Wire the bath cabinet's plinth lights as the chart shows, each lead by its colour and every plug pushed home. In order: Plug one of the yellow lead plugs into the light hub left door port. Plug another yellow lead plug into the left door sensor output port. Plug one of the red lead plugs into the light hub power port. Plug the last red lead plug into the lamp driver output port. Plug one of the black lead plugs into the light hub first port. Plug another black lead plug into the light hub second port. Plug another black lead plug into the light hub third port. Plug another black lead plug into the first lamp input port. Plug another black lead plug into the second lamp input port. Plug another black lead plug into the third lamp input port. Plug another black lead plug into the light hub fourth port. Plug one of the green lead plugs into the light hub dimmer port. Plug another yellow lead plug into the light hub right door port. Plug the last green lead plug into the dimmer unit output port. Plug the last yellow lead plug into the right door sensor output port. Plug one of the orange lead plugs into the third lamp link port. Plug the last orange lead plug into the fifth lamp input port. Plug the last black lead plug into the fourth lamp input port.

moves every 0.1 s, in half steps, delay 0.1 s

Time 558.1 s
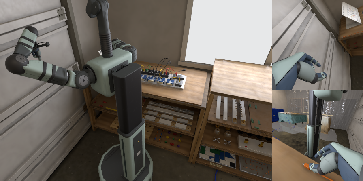C536 R465733611564574481471500404012t512522604i513557605m506536562r492534556e454639609 L341625511500600500549500413011t513477605i513444605m505464562r492466555e366589426

R511528495500504500500
R515534492500504502500
R519538492
R517534494500502500500
R513528494
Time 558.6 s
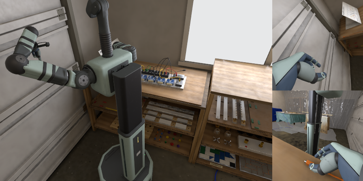C536 R468741609564574479469500405012t512522604i513557605m506536562r492534556e457646609 L341625511500600500549500413011t513477605i513444605m505464562r492466555e366589426

R510520497
R506512497
hold
Rt500504499i501496499
Rt500510498i501490498m500500498r500500498
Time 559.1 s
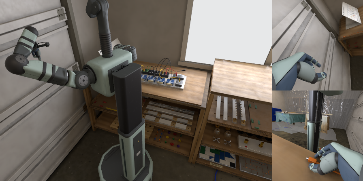C536 R470745609564574478468500405012t513522604i513556605m506536562r492534556e459651609 L340625511500600500549500413011t513477605i513444605m505464562r492466555e366589426

Rt501516495i502484495m500500497
R504502501t500518494i502483494r500500497
R504502501i502486494m500500497
R504502501t500515495i502486494m500500497r500500498
Ri503485494r500500498
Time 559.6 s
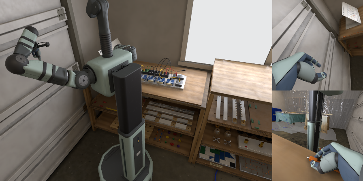C536 R470745609564574478468500405000t514530602i513549604m506536559r492534553e459651609 L341625511500600500549500413011t513477605i513444605m505464562r492466555e366589426

Rt501515495m500500497r500500498
Ri503484494r500500498
hold
Rt500513495i501483493m500501498r500500498
hold
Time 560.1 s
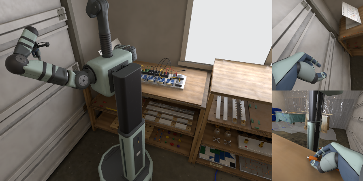C536 R470746609564574478468500405000t515531603i515550604m506536555r492534550e459652609 L340626511500600500549500413011t513477605i513444605m505464562r492466555e366589426

hold
Rr500501499
hold
R502500502
R506488501504504501500t501514494r500501499
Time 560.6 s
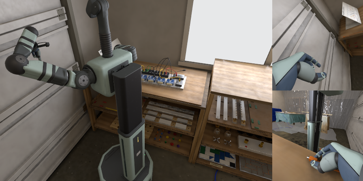C536 R471745609564574478468500405000t514530603i513549604m506537553r492535548e459652609 L341625511500600500549500413011t513477605i513444605m505464562r492466555e366589426

R510472501510508499500
R510460499514512498500t500508497i502489496m500500499
R512456496518516498500t500503499i501495498
R518462496520520497500
R522470495522522497500t500506499i501494498
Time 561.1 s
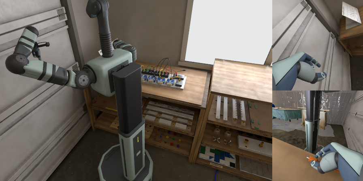C536 R473738609563575480460509409002t514529603i513549604m506537553r492536547e457639610 L341625511500600500549500413011t513477605i513444605m505464562r492466555e366589426

R524478495524522497500t500505499i500495499
R524484495526522497500t501506499i501494499
R526486495524522497500t501508497i501492497e514454502
R526486495524522497500t501506498i501493498
R527486492524522497500t500507498i501492497
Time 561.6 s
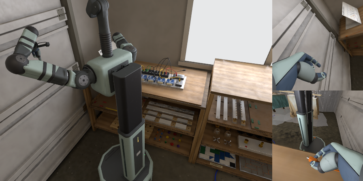C536 R478733608562577484443529423002t514529604i513549605m506537552r492536547e459625611 L341625511500600500549500413011t513477605i513444605m505464562r492466555e366589426

R527488491526522497500i501493498
R527488491526522499500
R529490492524520499500
R531490494524522497500
R530490494524522497500
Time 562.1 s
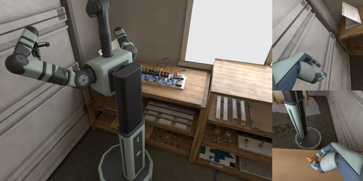C536 R486730607561579490430546445002t513529604i513549605m506537552r492536547e463615610 L341625511500600500549500413011t513477605i513444605m505464562r492466555e366589426

R530490494524522497500
R531492492526522497500
R531494492526522497500
R529494492524522499500
R528492494524520501500
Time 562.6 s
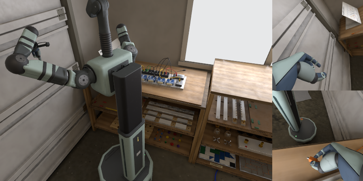C536 R494728605562579495424558473002t513529604i513549605m506537552r492536547e468609610 L341625511500600500549500413011t513477605i513444605m505464562r492466555e366589426

R530490494526520501500
R530490494529520502500t502507498i501492497
R530492494527518503500
R532492496527518503500
R532494496527518503500
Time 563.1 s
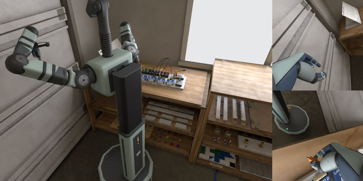C536 R501726604561580503420561502002t514529604i513549605m506537552r492536547e476605610 L341625511500600500549500413011t513477605i513444605m505464562r492466555e366589426

R532496496529518502500
R530496498529518504500
R528496500527518505500
R528496500527518505500
R528496500529520502500
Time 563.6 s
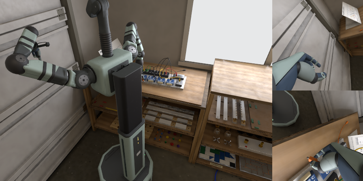C536 R510725605559579513422553533002t514529604i513549604m506537552r492536547e492608611 L341625511500600500549500413011t513477605i513444605m505464562r492466555e366589426

R529496502529520502500
R527496505527518503500
R527496505527518503500
R523496507529518502500
R520498512529518504500t501508498
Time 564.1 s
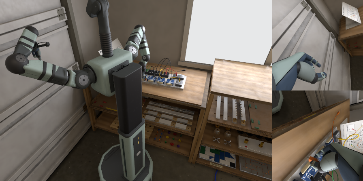C536 R517724606561576522429540558002t514529604i513549604m506537552r492536547e509615609 L341625511500600500549500413011t513477605i513444605m505464562r492466555e366589426

R518498516529518504500
R516498518529518502500t501511497i502490497
R517498524527518503500t501513496i502488496
R518498532527516505500t501514495i502486495
R522498544527516507500t501511496i502487495
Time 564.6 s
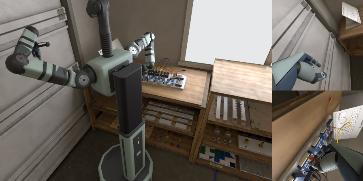C536 R521723612563572530440521577001t514530604i513549605m506537552r492536547e525629603 L341625511500600500549500413011t513477605i513444605m505464562r492466555e366589426

R525498553525514507500t501509497i502489496
R526496561525514507500t501507498i502491497
R524496563523512507500t501506498i501492497
R518504560515508506500t500508498
R511510553508504503500
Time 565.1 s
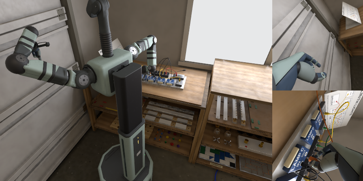C536 R528723627563568537449500586001t514529604i513549605m506537552r492536547e525629603 L341625511500600500549500413011t513477605i513444605m505464562r492466555e366589426

R506516531t500509497i502491497
R503520510t500512496i502489496
R502514498t500509497i501491497
Ri501492497
R499500496
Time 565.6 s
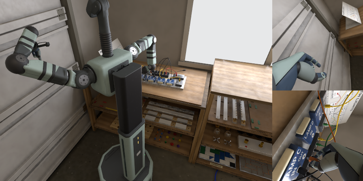C536 R529727633563567538451497587001t513530604i513549605m506537552r492536547e526630603 L341625511500600500549500413011t513477605i513444605m505464562r492466555e366589426

hold
hold
R499500496502500500500
R499502494504500501500
R499502492506500501500
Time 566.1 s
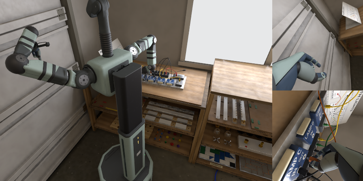C536 R529727633563567538450497587001t513530604i513549605m506537552r492536547e526631602 L341625511500600500549500413011t513477605i513444605m505464562r492466555e366589426

R497502492506500501500
R497502492506500501500
R497502492506500499500
R497500494504500499500
hold
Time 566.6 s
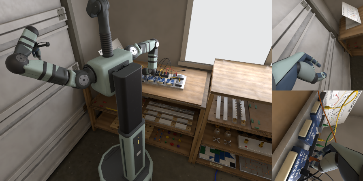C536 R528728632563566542451492587001t513530604i513549605m506537552r492536547e531638598 L341625511500600500549500413011t513477605i513444605m505464562r492466555e366589426

hold
hold
R502500500
R504502501
hold
hold
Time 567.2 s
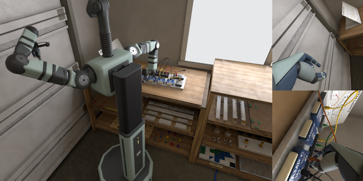C536 R528729632563566542451492587001t513530604i513549605m506537552r492536547e532639598 L341625511500600500549500413011t513477605i513444605m505464562r492466555e366589426

hold
R502500500
R504500501
hold
hold
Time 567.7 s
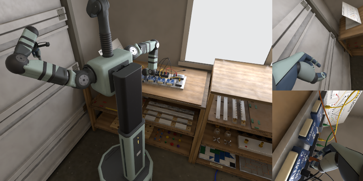C536 R529729633563566542451492587001t513530604i513549605m506537552r492536547e531639598 L341625511500600500549500413011t513477605i513444605m505464562r492466555e366589426

hold
R502500498
R502502500
hold
R500502498
R500504498
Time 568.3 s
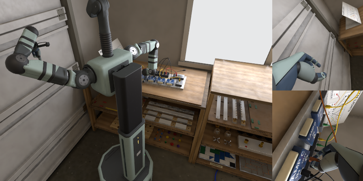C536 R529729633563566542451492587001t512530604i513549605m506537552r492536547e531639598 L341625511500600500549500413011t513477605i513444605m505464562r492466555e366589426

R502504500i502490497
R502504500t502511496i502488496
Rt503513495i502486495
Rt503515495i502484494
Rt504517494i503482493
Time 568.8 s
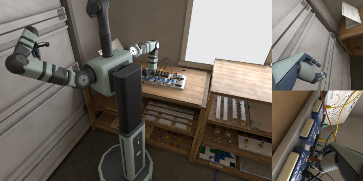C536 R528730633563566542451492587000t511530604i513549605m506537552r492536547e532639598 L341625511500600500549500413011t513477605i513444605m505464562r492466555e366589426

Rt504519492i504480491
hold
hold
R503500496
hold
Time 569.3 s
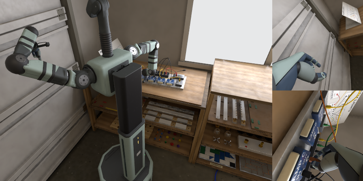C536 R528730633563566542451492587000t511531604i513549605m506537552r492536547e532639598 L341625511500600500549500413011t513477605i513444605m505464562r492466555e366589426

R501502494
hold
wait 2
Rt504522490i505477489
Rt505526487i506473485
Rt505527487i506472485
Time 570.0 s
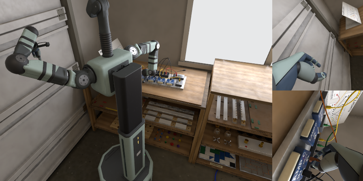C536 R528730632563566542451491586000t511531603i513549605m506537552r492536547e532640597 L341625511500600500549500413011t513477605i513444605m505464562r492466555e366589426

hold
R503502496t505527486
R503504494
R505506491
R505506491
R505508493
R507510493
